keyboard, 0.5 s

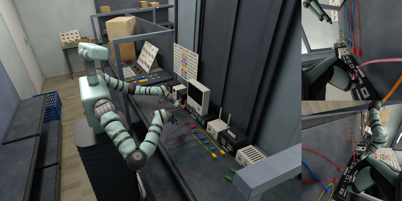R 116 765 934, 69 72 8, -12 0 99, 14, tips 13 21 104, 13 58 106, 6 36 62. L 179 807 1151, 64 71 31, -43 -1 90, 4, tips 12 -26 104, 16 -49 106, 5 -38 53. Base. Camera 882, -4 53 85, 100 7 0

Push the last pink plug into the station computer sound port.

L> d14 f2 s15 e3 x4 thumb 1 8 3 index -1 -8 3
